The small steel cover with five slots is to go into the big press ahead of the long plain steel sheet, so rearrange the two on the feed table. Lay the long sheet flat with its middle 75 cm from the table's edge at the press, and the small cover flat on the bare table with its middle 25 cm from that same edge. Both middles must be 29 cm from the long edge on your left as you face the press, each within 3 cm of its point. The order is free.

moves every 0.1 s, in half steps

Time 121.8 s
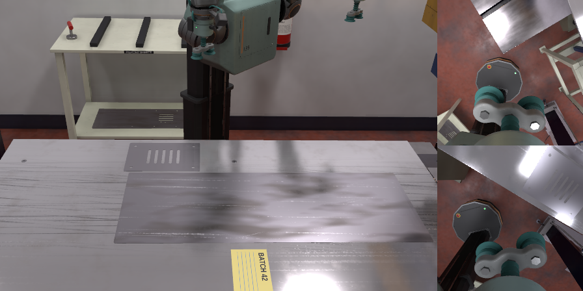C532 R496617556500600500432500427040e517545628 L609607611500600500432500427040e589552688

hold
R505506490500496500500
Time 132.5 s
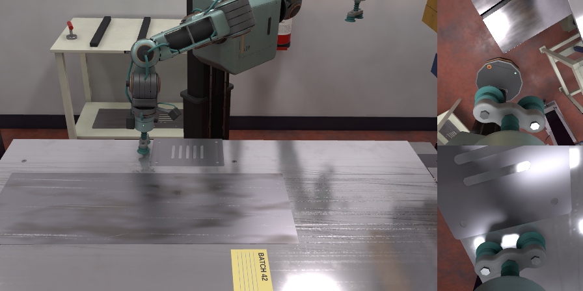C532 R456676531493600499504500400040e516593564 L609607611500600500432500427040e589552688

R506530504
R510516501
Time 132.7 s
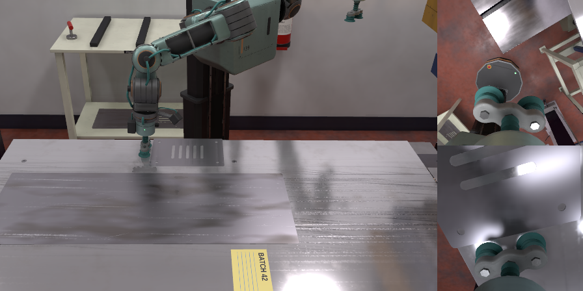C532 R457680532493600500503500400040e517595563 L609607611500600500432500427040e589552688

R520504502
R528500502
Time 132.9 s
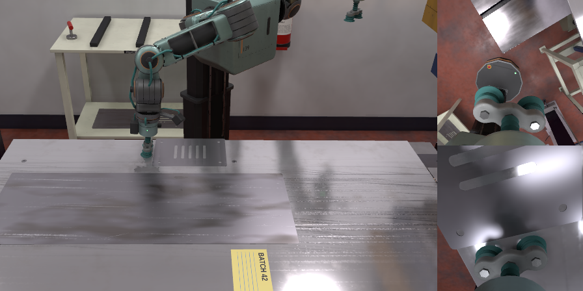C532 R458680532493600500504500400040e518595564 L608607611500600500432500427040e589552688

R536500503
R548502504500502500500
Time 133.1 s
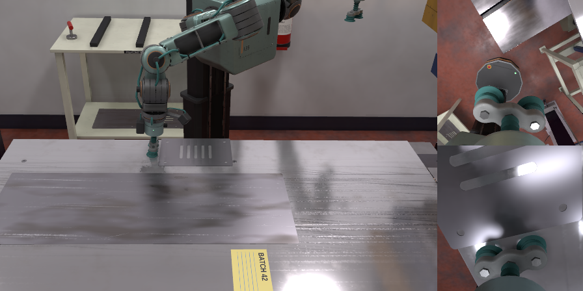C532 R464680532493600500503500400040e521595565 L609607611500600500432500427040e589552688

R560502503
R572502500500502500500e556504527
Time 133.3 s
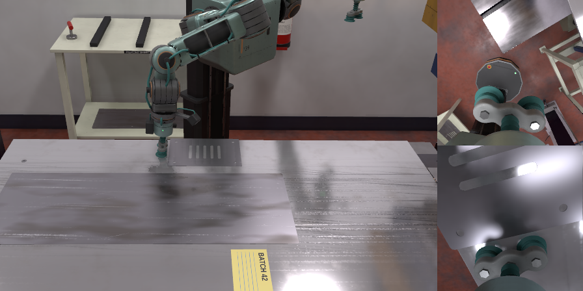C532 R468680532493600499503500400040e526594567 L609607611500600500432500427040e589552688

R585502497
R587500495
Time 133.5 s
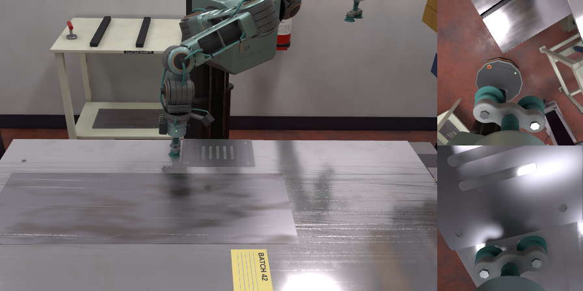C532 R480680532493600499502500400040e533595571 L609607611500600500432500427040e589552688

R587498497500502500500
R585500497
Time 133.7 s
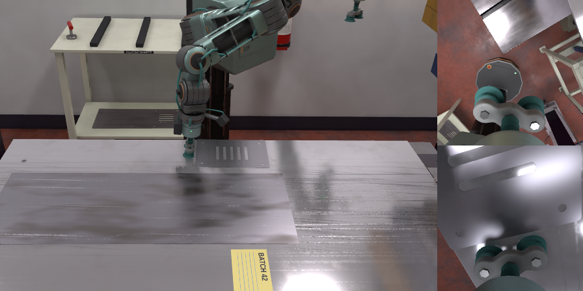C532 R490680532493600499501500400040e539594575 L609607611500600500432500427040e589552688

R583500495500502500500
R583500495
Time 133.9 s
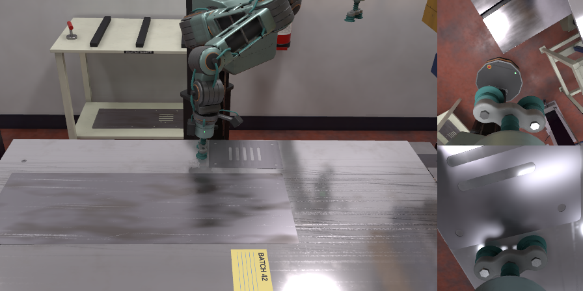C532 R499680531492600499500499400040e543594579 L609607611500600500432500427040e589552688

R583500497500502498500
R584498499e534502533
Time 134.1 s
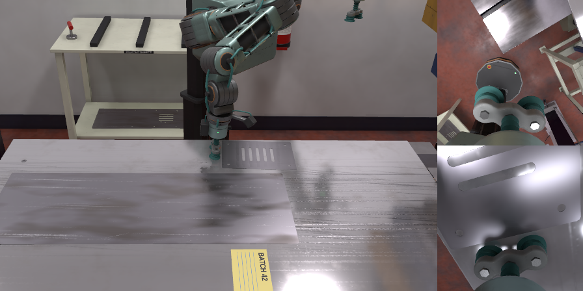C532 R506680531493600499500499400040e547593583 L609607611500600500432500427040e589552688

R586498499500502500500
R583500497
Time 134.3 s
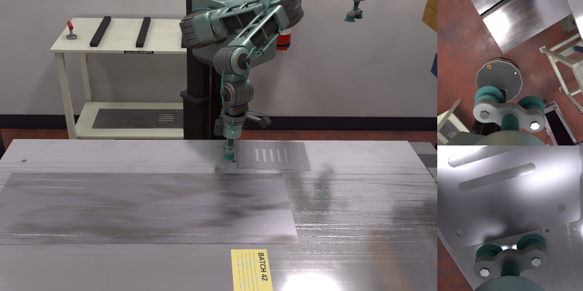C532 R518679531493600500499499400040e551594587 L609607611500600500432500427040e589552688

R581500494500502500500
R581502494
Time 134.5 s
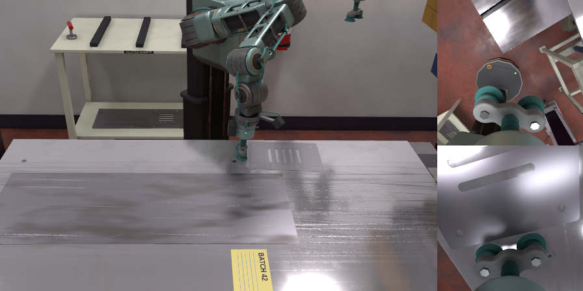C532 R527679530492600500498499400040e553594590 L609607611500600500432500427040e589552688

R583502493500502498500
R581502492
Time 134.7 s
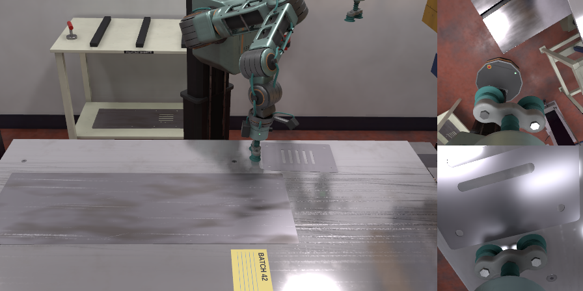C532 R536679530493600500497500400040e555594592 L609607611500600500432500427040e589552688

R579500492
R573500494500502500500
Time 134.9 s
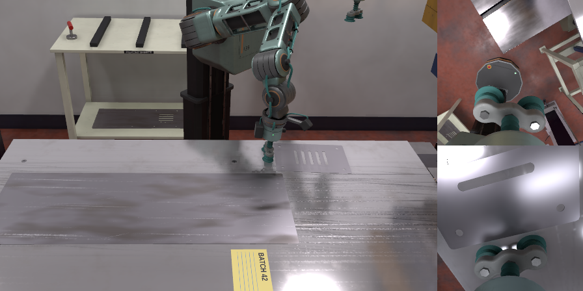C532 R544679529493600500497500400040e556594593 L609607611500600500432500427040e589552688

R567500495
R556502496
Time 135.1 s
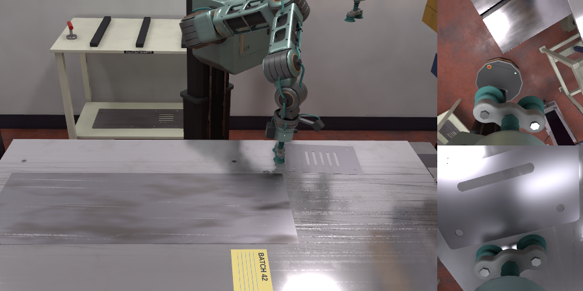C532 R551679529492600500496500400040e556594594 L609607611500600500432500427040e589552688

R544502496
R532502497
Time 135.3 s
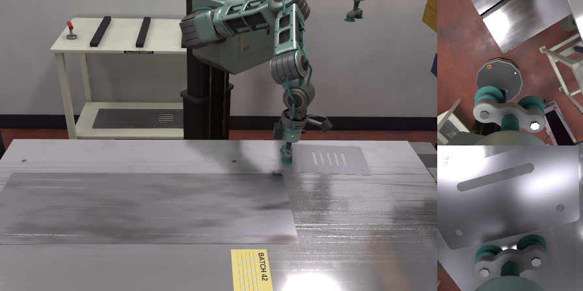C532 R555679528493600500496500400040e556595594 L609607611500600500432500427040e589552688

R524500498
R508490499500502500500e500502500
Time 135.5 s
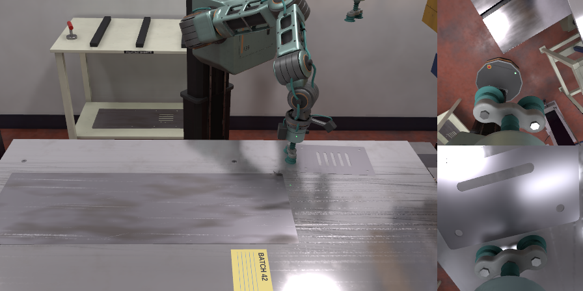C532 R558679528493600500496500400040e556595594 L609607611500600500432500427040e589552688

R498482502500504500500
R501482508500516498500
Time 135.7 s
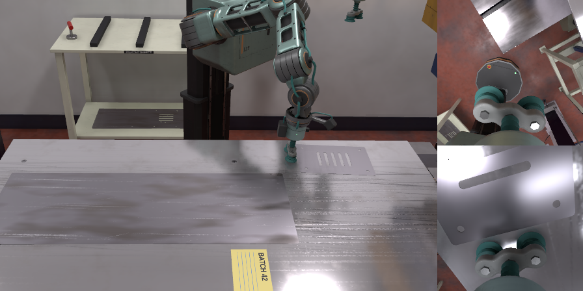C532 R558678528492600500495500400040e556594594 L609607611500600500432500427040e589553688

R513482515500534498500
R524480526500550500500
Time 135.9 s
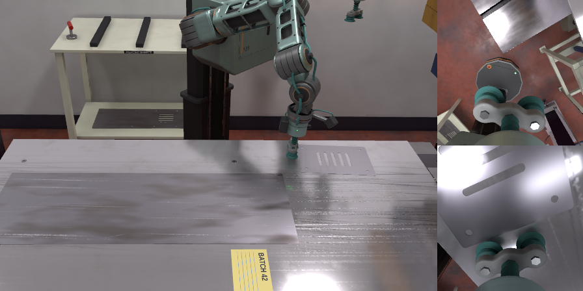C532 R559675530493600501477500403040e556592595 L609607611500600500432500427040e589553688

R535478537500560500500
R547476542500564500500
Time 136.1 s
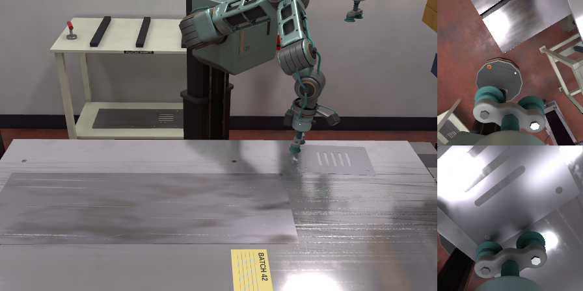C532 R564673535494600502455499411040e556589598 L609607611500600500432500427040e589553688

R557478545502564500500
R559482543502566500500
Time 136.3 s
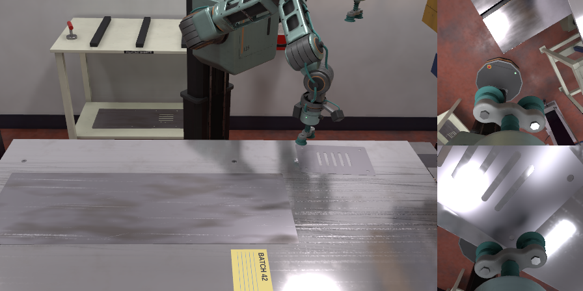C532 R570671540494600505434500425040e555585601 L609607611500600500432500427040e589553688

R555486537500566500500
R552490530500566500500
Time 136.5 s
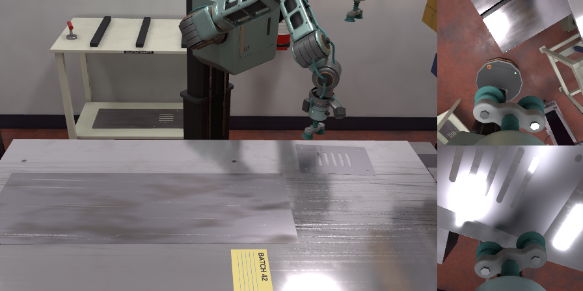C532 R576669544496600505417499444040e554583602 L609607611500600500432500427040e589553688

R548496526500566500500e496490504
R540500521500566498500e498494502
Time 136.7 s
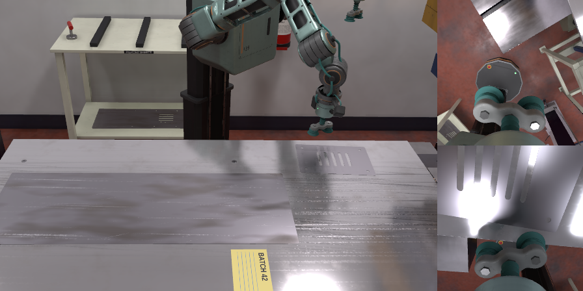C532 R581669546497600506406499466040e554581603 L609607611500600500432500427040e589552688

R533502517500564498500
R523504512500554500500
